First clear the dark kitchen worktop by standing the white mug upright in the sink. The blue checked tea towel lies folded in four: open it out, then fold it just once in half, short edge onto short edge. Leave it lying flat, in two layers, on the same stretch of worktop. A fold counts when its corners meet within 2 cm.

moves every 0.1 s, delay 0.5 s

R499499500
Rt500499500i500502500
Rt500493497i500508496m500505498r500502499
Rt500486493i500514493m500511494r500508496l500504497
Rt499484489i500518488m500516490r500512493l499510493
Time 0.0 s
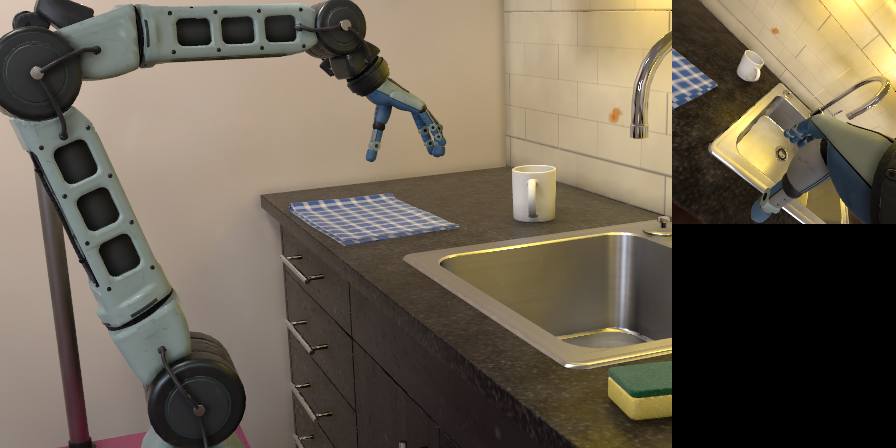C514 R523566597500600500595500531081t513490603i518589604m503590605r489590602l476588586e406526539

Rt500487490i500514490m500515489r500517488l498515486
Rt500492492i500509492m500511491l498513488
Ri500506494r500508493
Ri500505495m500502498
Ri500504495l499503496
Ri500504496
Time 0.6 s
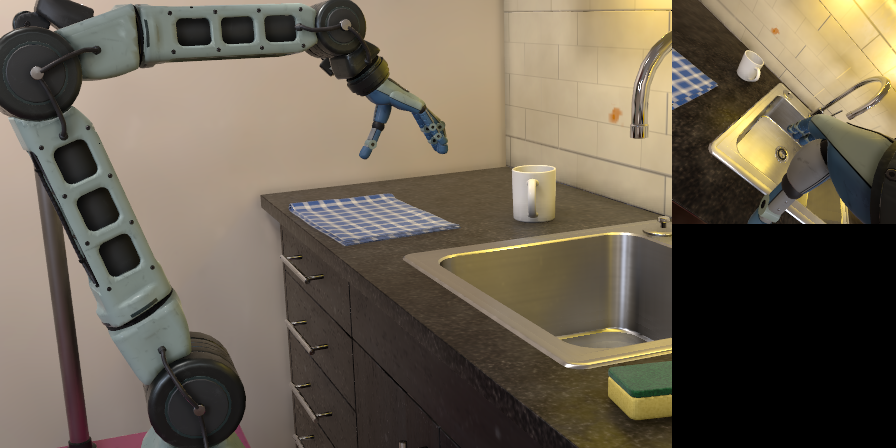C514 R523566597500600500595500531081t512474595i518604597m503603598r489600597l476593582e406526539

Ri500504496
Ri501503496
Ri501503496
Ri500503496
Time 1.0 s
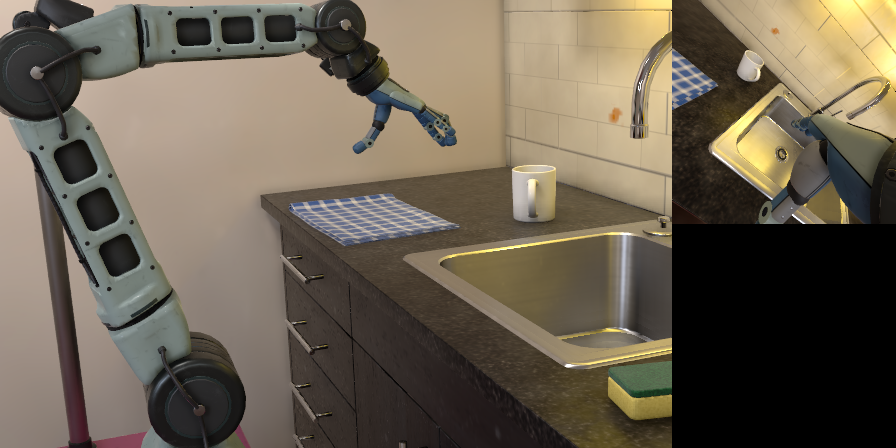C514 R523566597500600500595500531081t512469589i517609593m503611591r489611588l474604571e406526539

Ri500503496
Ri500502496
hold
R505500506t500505505i500489507m500495504r500495504l502495505
R518503522t500509508i500490507
R529505536500499500500t500504503m500495504r500495504l502495505
R532505540t500501501i500496502m500495504r500496504l500498502
R532506539500499500500m500495504r500496503
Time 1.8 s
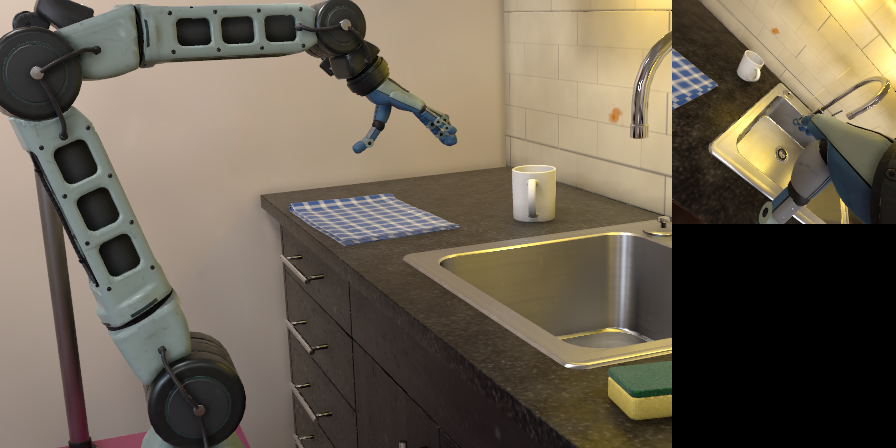C514 R523566597500600500595500531081t512469589i518611590m503611591r489611588l474605570e406526539

R533506540t500501501r500496503
R533505540500499499500t500503501
R533505540t500502501
R532505540501499499500t500504503i500497502m500498501
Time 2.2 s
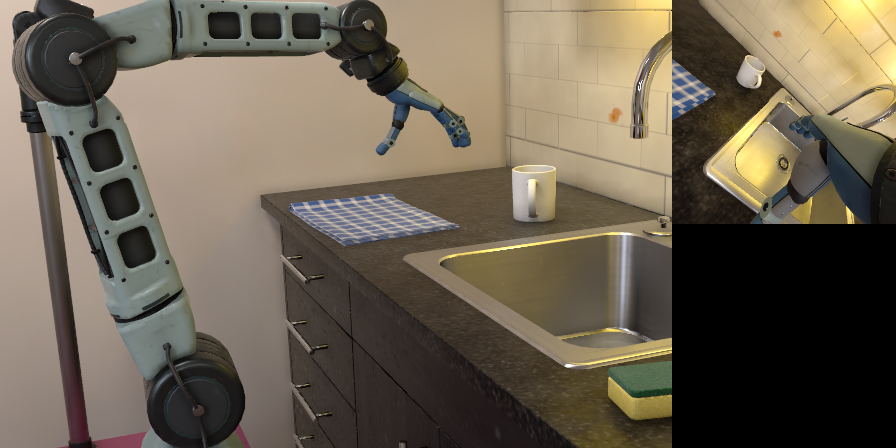C514 R534568611499600499595501532081t512475594i518601597m503604596r489605593l477597579e421522545

R532506540501499500500t501501501i500501500m500499500l500501499
R531505539i500501500m500500499
R533505541500499500500m500501499
R533505540500499499500m500501500
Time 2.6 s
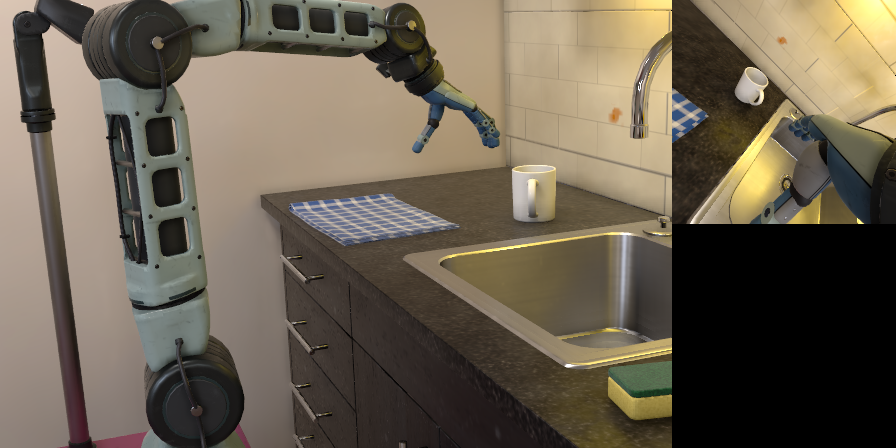C514 R549570628500600499594501533081t512477596i517600597m503601599r489601596l476597579e443519552

R532506539500499499500
R531505540
R531505539501499500500
R532505540
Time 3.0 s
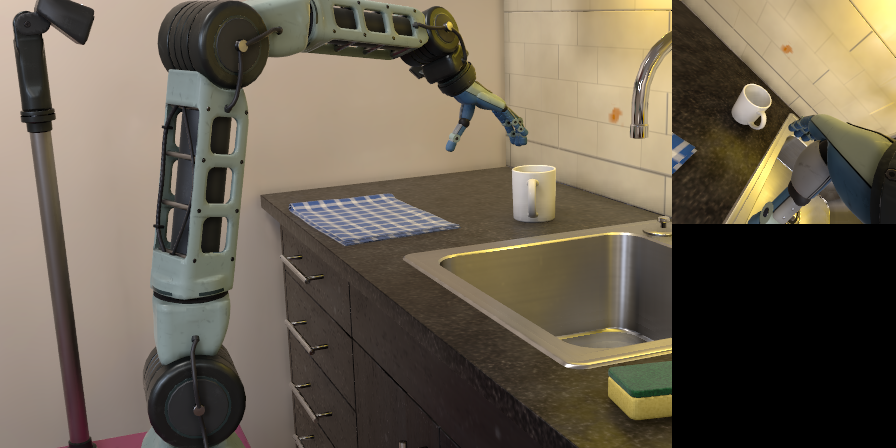C514 R563573646499600499594501535081t513478597i517600598m503600598r489601596l476597579e467522560

R532505540500499499500
R527505534500499499500
R514502517
hold
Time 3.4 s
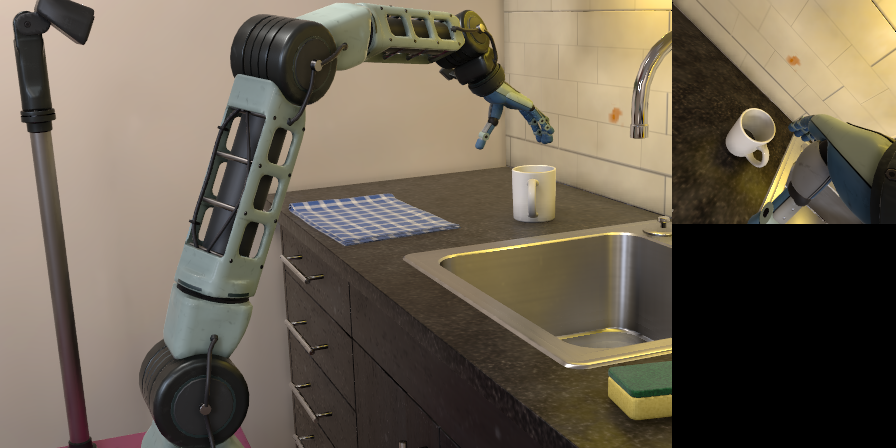C514 R578576664499600500593501536081t513478597i517600598m503601599r489601596l476597579e488530572

hold
hold
hold
hold
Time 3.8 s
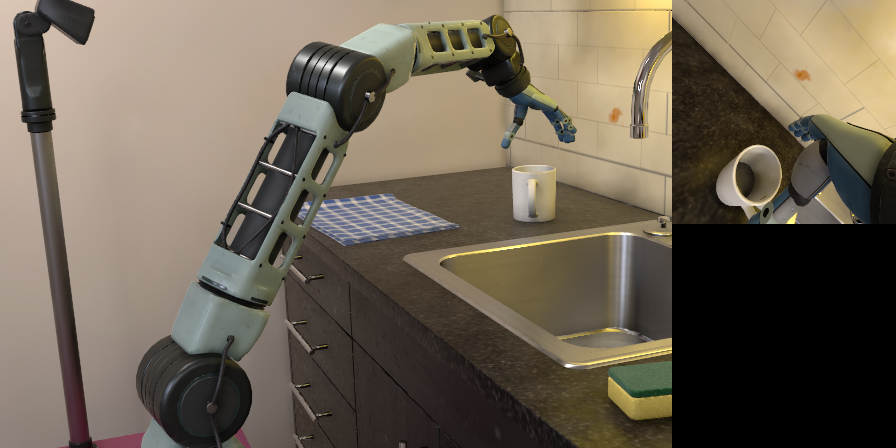C514 R589578678500600499593501537081t513478597i517600598m503601599r489601596l476597579e501539584

R498497500
hold
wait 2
R499514498t499503502i500497502m500497502r500497502l500499501
R498528497t500504502i500495502m500498500
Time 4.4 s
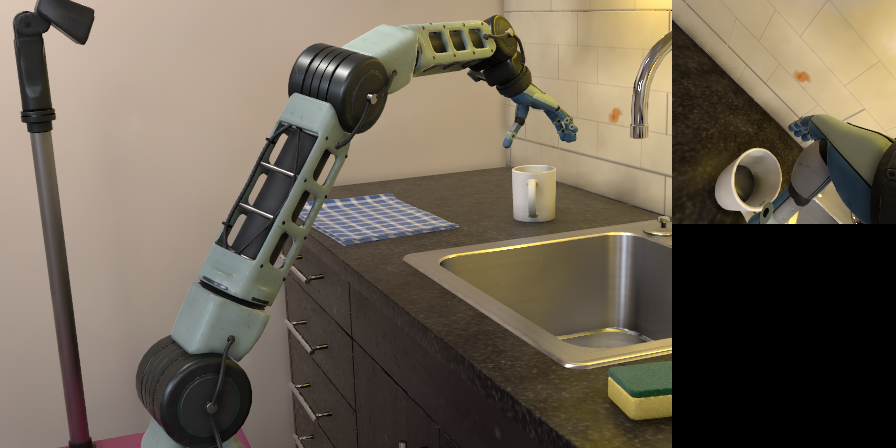C514 R589578678500600500593500537081t513478597i517600598m503601599r489601596l476597579e501539584

R498530497t500501501i500497502m500497502l500499501
R498524499t500502501i500497501m500499500
R499522500t500508503i500495502m500498501
R499521500t500501500i501500500m500501500
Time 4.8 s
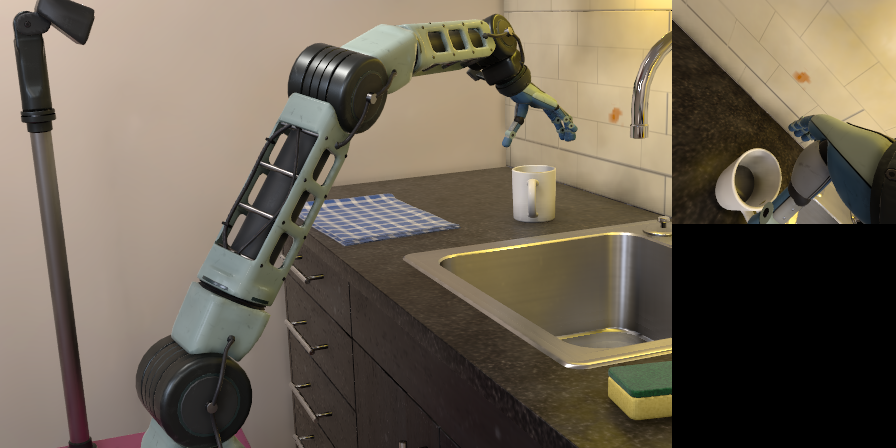C514 R589578678500600500593500537081t513478597i517600598m503601599r489601596l476597579e500539583

R499513499i500503499m500500501
Rt500496499
Rt500498500
Rt500499500i500495503m500495503r500496503l500497502
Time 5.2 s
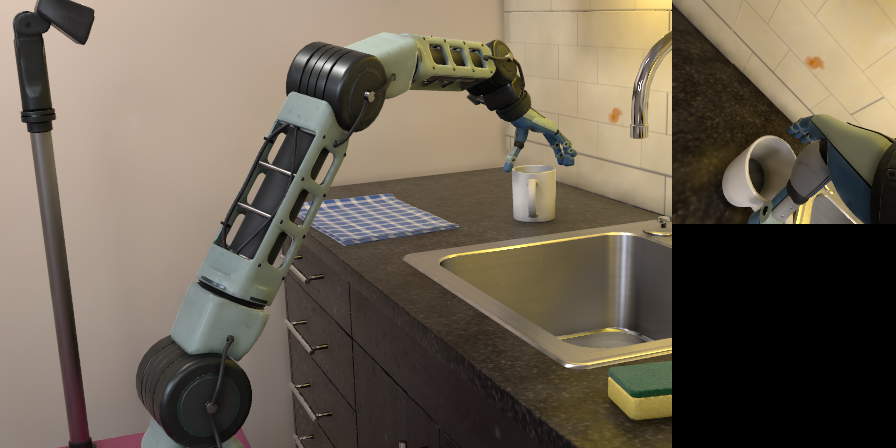C514 R588591677500600500593500537081t513482599i517595600m503598600r490598598l476596580e500539583

Ri500487506m500487504r500488504l500491507
Ri500487505m500487504r500487504l500491506
Ri500488503m500489502r500489502l500491506
Ri500503499r500494500l500493504
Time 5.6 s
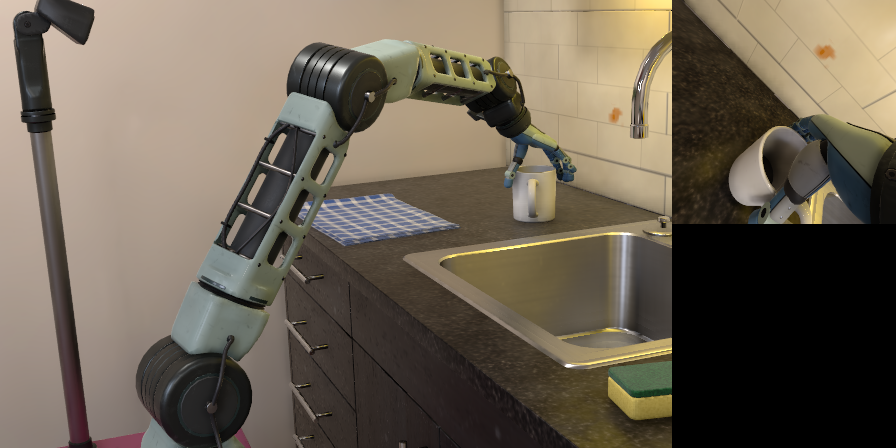C514 R588596677500600500593500537081t513481599i517597600m503598601r490598598l476595580e500539583

Rm500496500r500495500l500495503
Rt500507503i500495501m500499500r500495500l500496502
Rt500519506i500482503m500497500
Rt500514505i500485503m500498500
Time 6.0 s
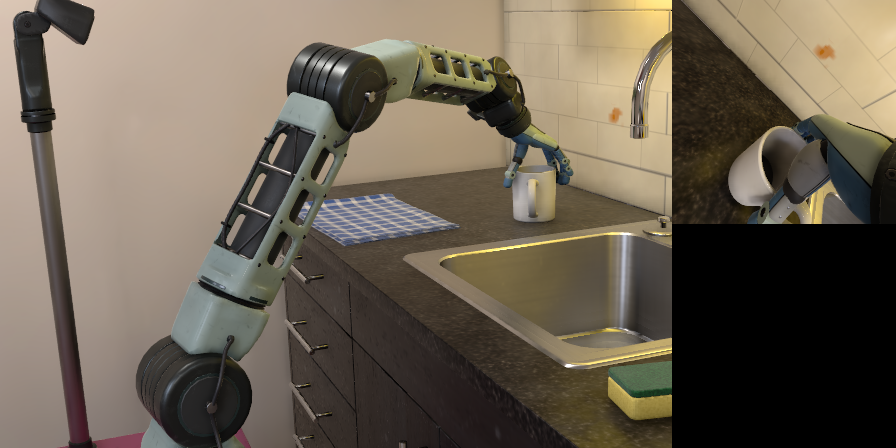C514 R588596677500600500593500537081t513480599i518584605m503584605r490584602l476586587e500539583

Rt500514504i499488502m500497500r500498500l501498501
Rt500512503i499487501m500497500
Rt500513503
Ri499484502m500495500
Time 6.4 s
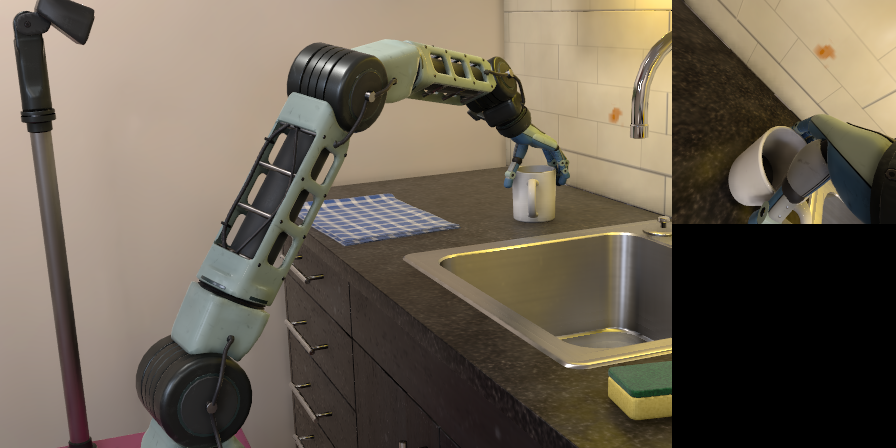C514 R588596677500600500593500537081t512483600i518585605m503581606r490579602l476580590e500539583

R499497499t500513502i499484502m500494500
R498484495
R497470488t499514502i499482502m500493500
R495470475500498499500t499514502i499484502m500492500
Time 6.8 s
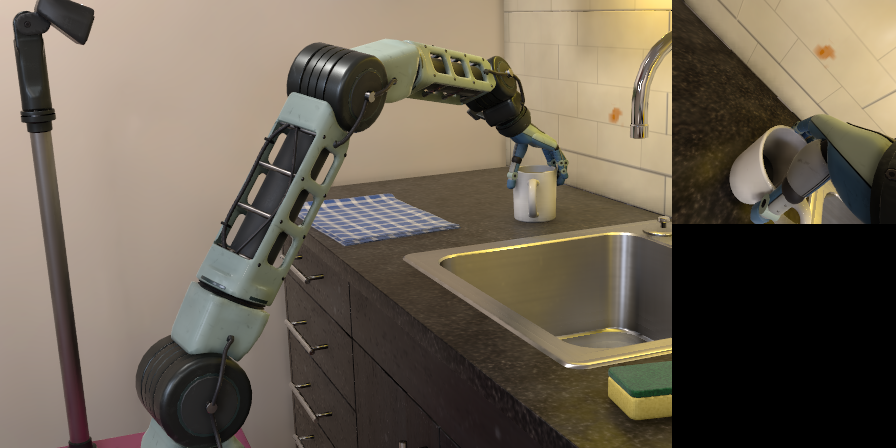C514 R588596677500600500593501537079t513489603i518582605m503580605r490576602l477578591e500539583

R494479462500496500500t499521504i499479499m501484498r500495500l500495501e486484469
R494488455500495500500l500493501
R494494452500495500500t498520504i499481500m501486499
R494497452500496500500t499527504i499479499
R494498452500496500500t499532504i499477498m501485498
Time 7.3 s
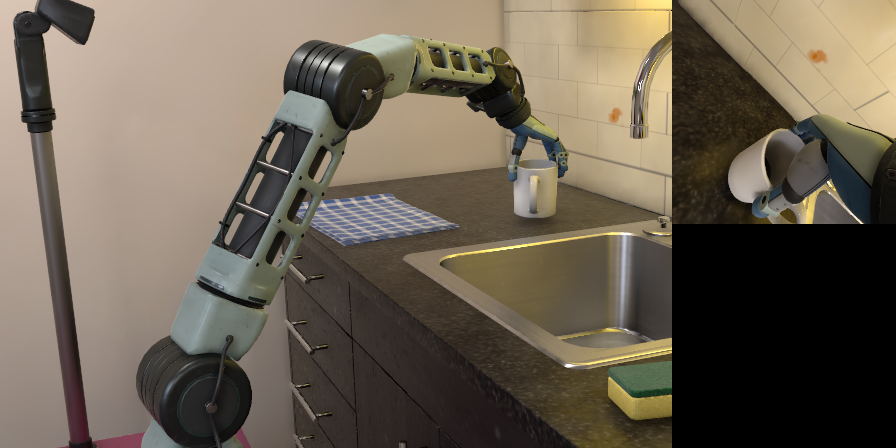C514 R587588673500600500593500537074t514494603i518580606m503580606r490577602l477578591e497535578

R494498451500495500500t499533504i499476498
R494498452500495500500t499533504i499475498m501484498r501496500
R494498452500496500500t499534503i499474498
R494498454500496501500m501483498
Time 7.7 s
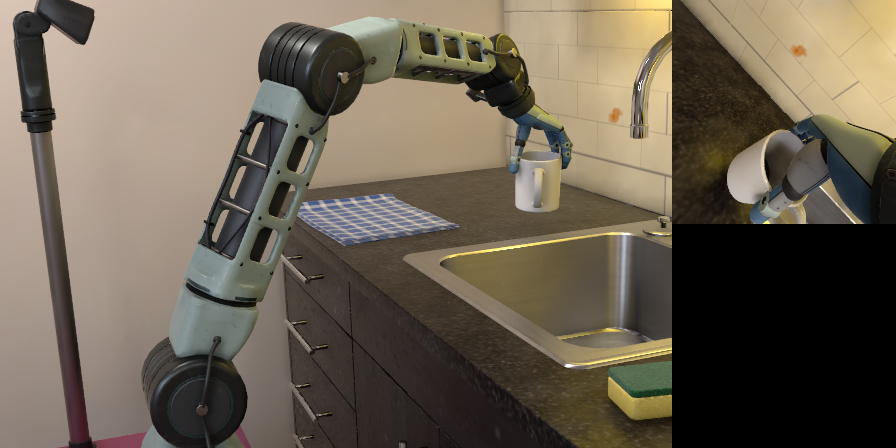C514 R585585654500600500590500544078t513488603i518578605m503578606r489575602l477571592e488528564

R494497453500496501500
R493497451500495500500
R494497452500495500500
R495498456499496500500
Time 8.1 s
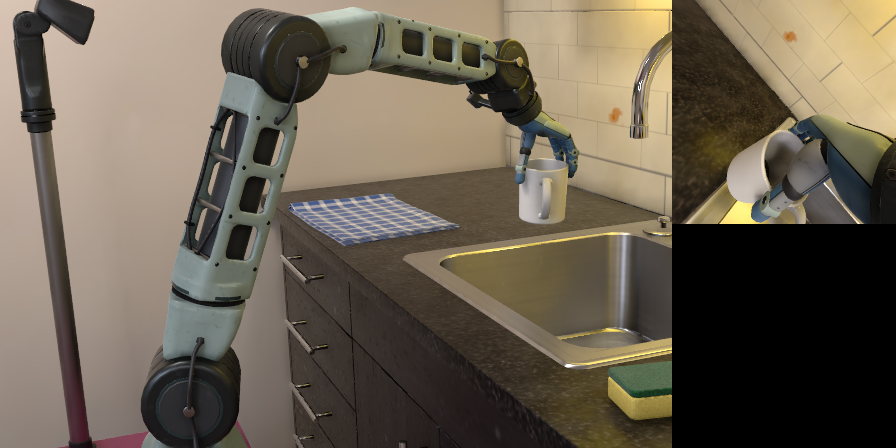C514 R583585632501600500586499550076t512490603i518578605m503578606r489575602l477571592e477523554

R496498473
R497498491500499500500t500532504i498473498r500495500
hold
hold
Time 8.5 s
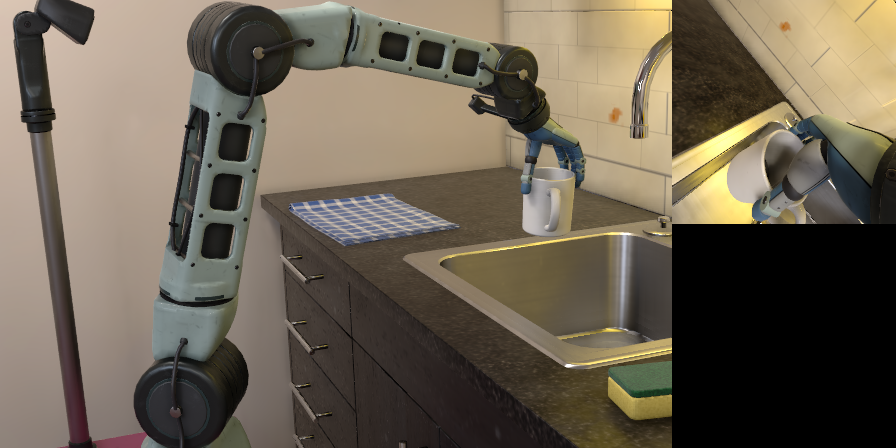C514 R581585611500600501583500556075t512491603i519578605m504579606r490575602l477571592e467521549

R499519501t500533504i498474498r501496500
R499542500
R499551500
R499549500
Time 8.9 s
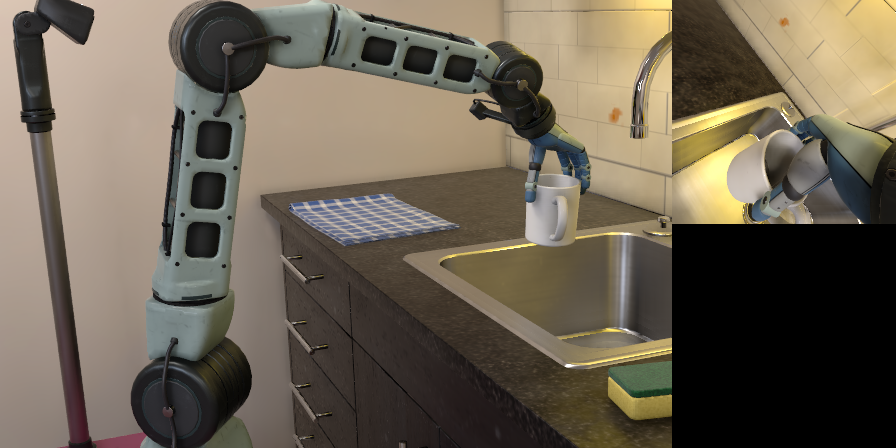C514 R580585602500600500581500559077t512489603i518578605m504578606r489575602l477571592e464520549

R499549500e523505492
R499550500
R499549500
R498547501
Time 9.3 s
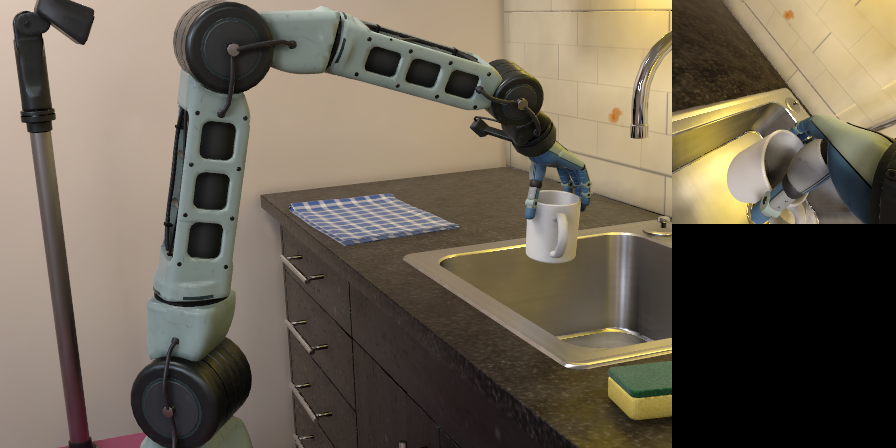C514 R580597602500600500581500559077t512489603i518578605m503578606r489575602l477571592e468521548

R498537500
R499525500
R499516500t501532504i498473498
R498511500
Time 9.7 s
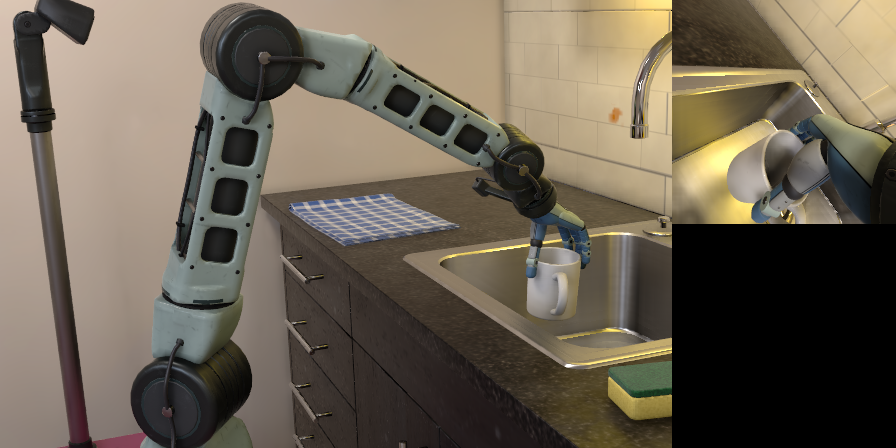C514 R581620602500600500581500558076t512490603i518578605m503578606r489575602l477571592e479524545

R499506499
hold
R499505498
hold
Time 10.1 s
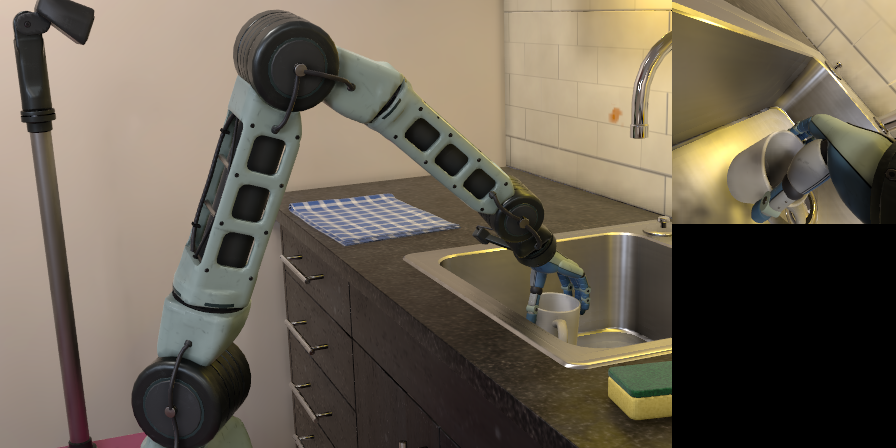C514 R580635602500600500581500559076t512490603i518578605m503578606r489575602l477571592e487527544

Rt497533504
R499502499
R499500498t497525504i499479499m500488499r501497500
R499500499t499508502i500493500m500496500r500499500
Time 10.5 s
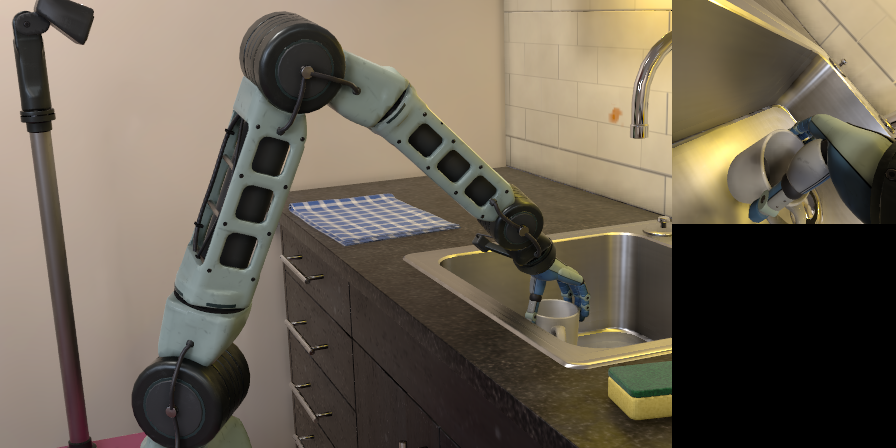C514 R580636602501600500581499559077t515489603i518578605m503578606r490574602l477571592e487527545

R499500499t501499499i500501500m500501500r500501500l500501500
Rt501498499i500502500m500502500r500502500l500502500
Rt501497498i500503500m500503500r500504500l500504500
R499499500t500496498i500504500m500504500r500505500l501502500
Rt499490494i499518494m500516496r500519497l500514494
Rt498489493i499521490m500514495r500521494l500521488
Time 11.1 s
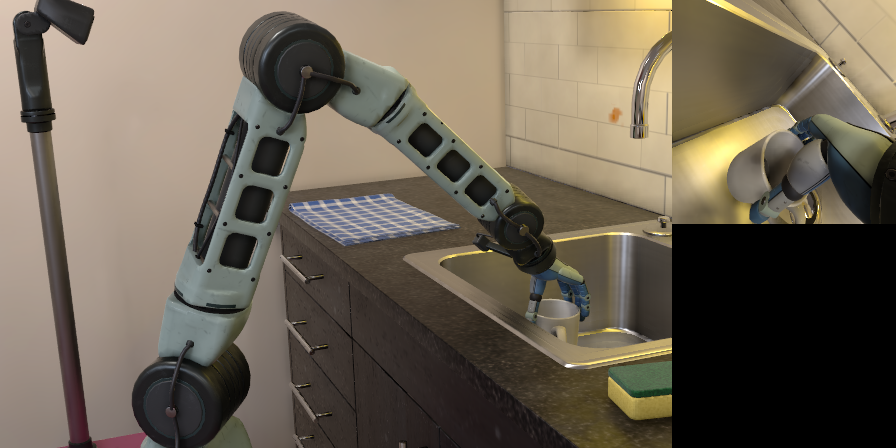C514 R580636602500600500581499558079t514488602i518579605m503579606r489575602l477571592e487527544

Rt497494495i499518490m500513494
Rt499501500i500505497m500507496r500508496
R499495500i500498501l499505496
R498477500
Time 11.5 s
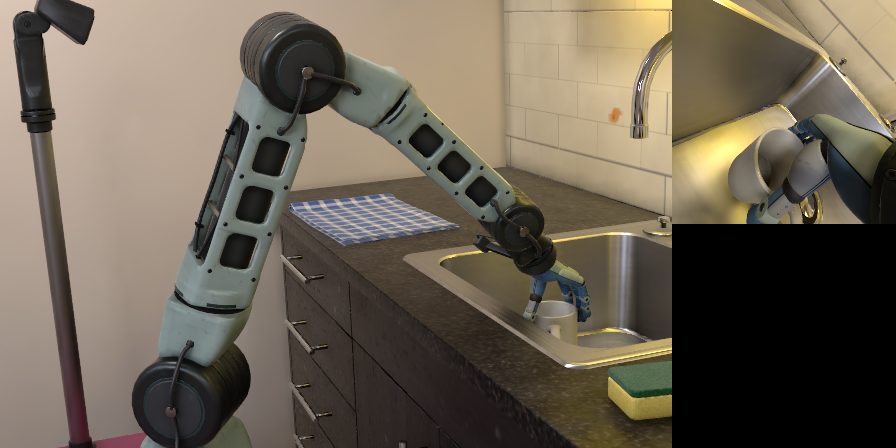C514 R580636602500600500581500558081t515484600i518585605m503583606r489580602l477575592e487527544

R498458499
R498449499t499500500
R498450500
R497450500
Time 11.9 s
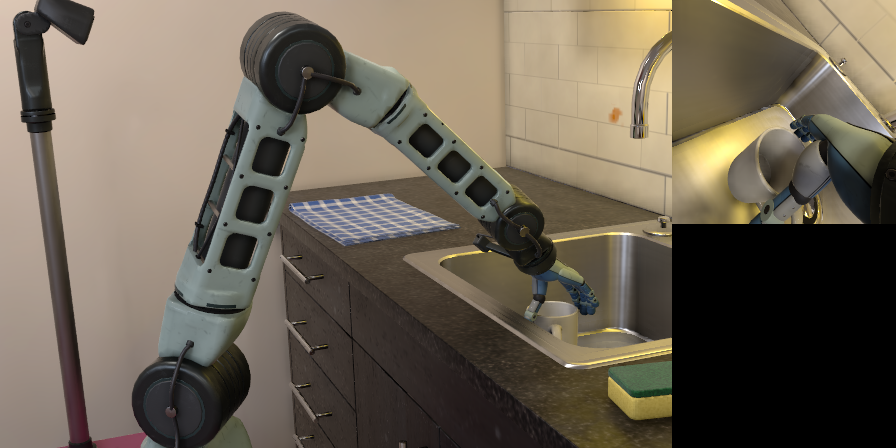C514 R580636602500600500581500558081t513478597i517602596m503600599r489601596l477596580e487527544

R496450501t500502502i500496503m500496503r500495503l500496503
R490453509500501500500t500510506i500489507m500490506r500489506l500490507
R483460517500502500500t500506503i500498501m500499500r500494503l500495504
R475474527500503500500t500515504i500493502m500497500r500496502l500496503
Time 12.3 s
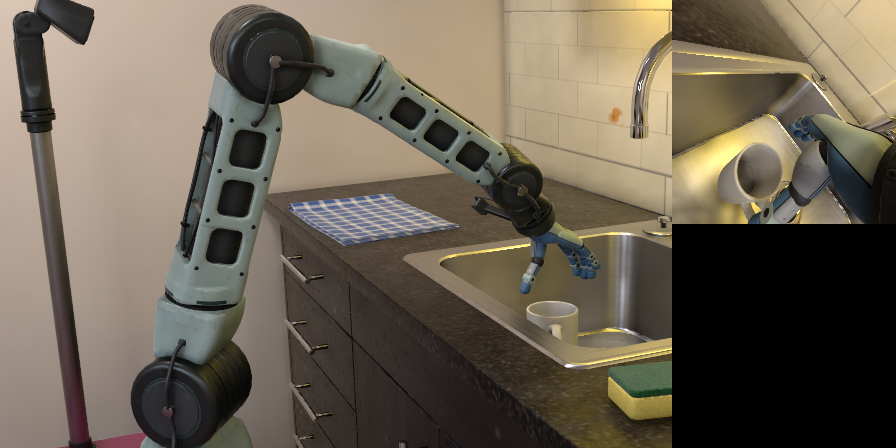C514 R580616601500600500581500558081t513479597i517601597m503600599r489601596l476598578e475523546

R470486534500505500500t500502500i500494502m500496502r500497502l500498502
R468495537500505500500t500501502m500497503r500497502
R467499537500505499500t500495500m500497503
R467501538500505499500t500501501m501500500
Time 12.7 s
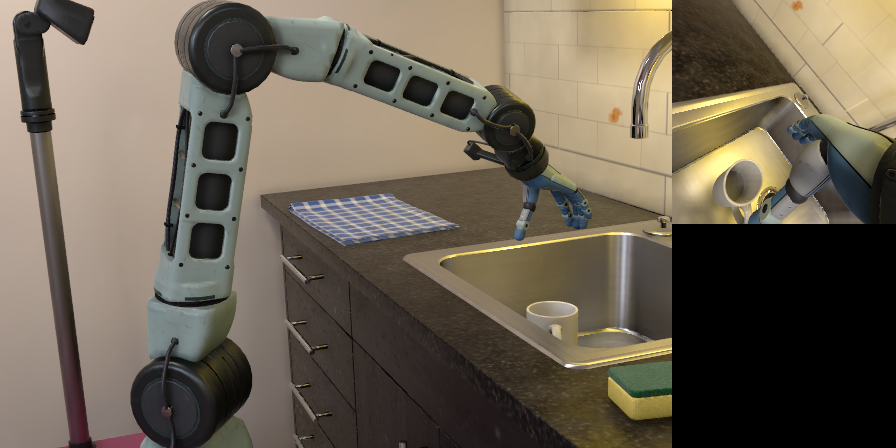C514 R576596605500600500582500557081t512485601i517595602m503594603r489593600l476590584e463520549

R467500538500504500500t500501501m500498501
R467500538501505500500
R467501537501505500500
R467501538500505500500
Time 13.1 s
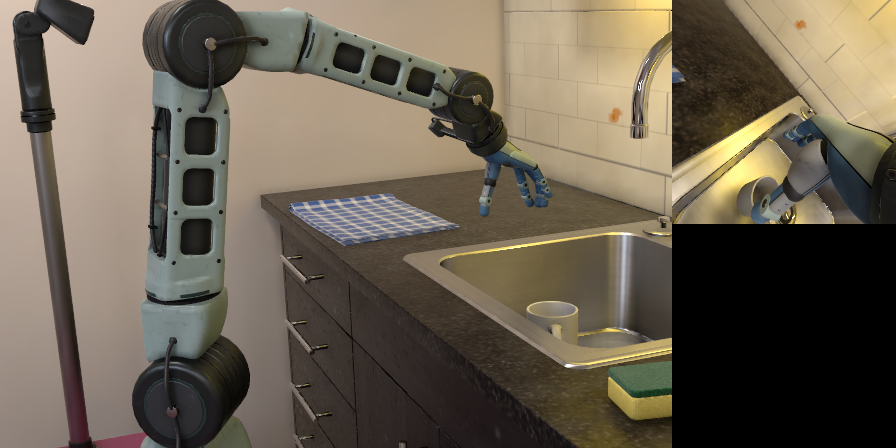C514 R562593621501600500586499551081t512488603i517586605m503592605r489590602l476589585e454519553

R468500537500505500500
R467500538500505500500
R468501537500505500500
R467501538501504499500
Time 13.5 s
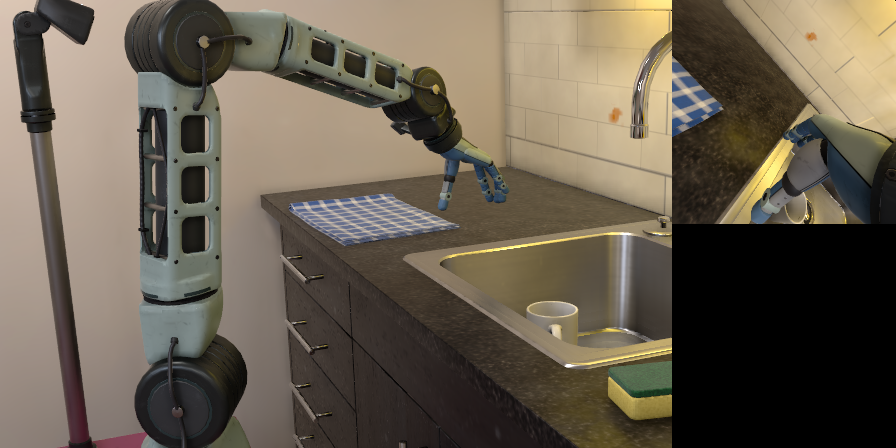C514 R548594637501600500590499545081t512489603i517586605m503590605r489590602l476588585e450519555

R469501535501504499500e524503506
R481500521500503500500
R494499506
hold
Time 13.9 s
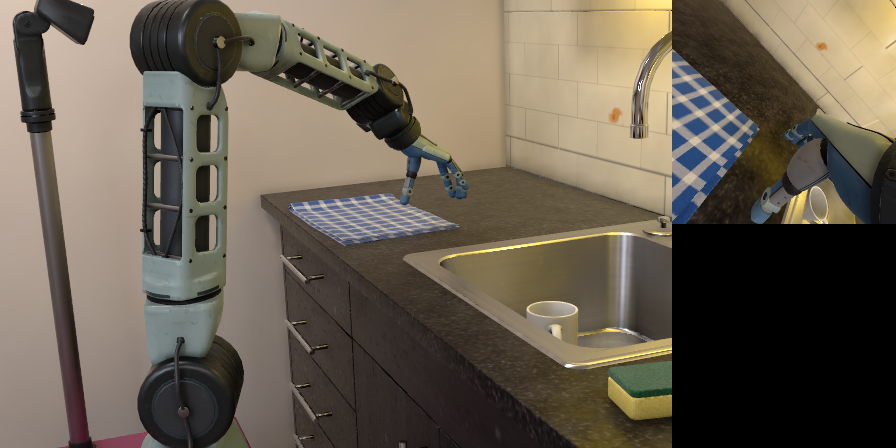C514 R534594654501600500593499538081t512489603i517586605m503590605r489590602l476588585e455520557

hold
hold
hold
hold
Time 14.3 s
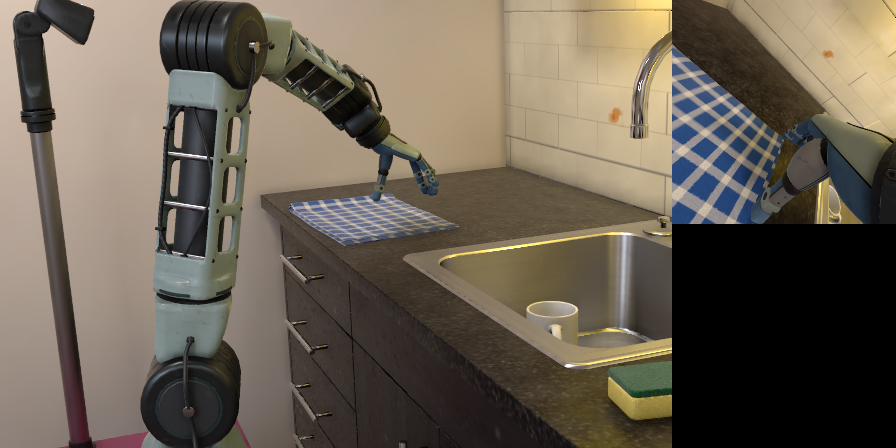C514 R525595663502600500594498534081t512489603i517586605m503590605r489590602l476588585e462521559

R499500500
hold
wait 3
Ri501503499m501500500r500493501l500498501
Ri502503499r500468497l501483506
